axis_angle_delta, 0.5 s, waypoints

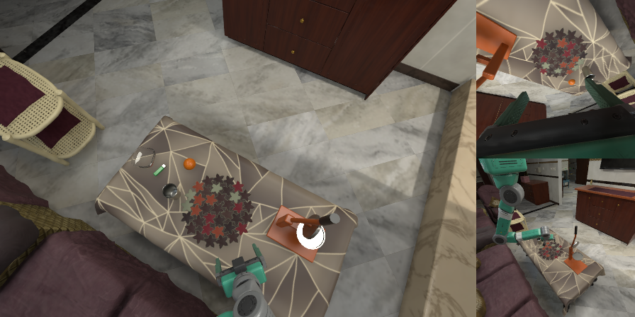R 205 7 365, 32 38 -87, -77 64 0, 110. Base. Camera 249 28 1075, 31 18 -93, 50 -87 0

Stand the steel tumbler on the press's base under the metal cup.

position: 0.0 0.0 -12.1
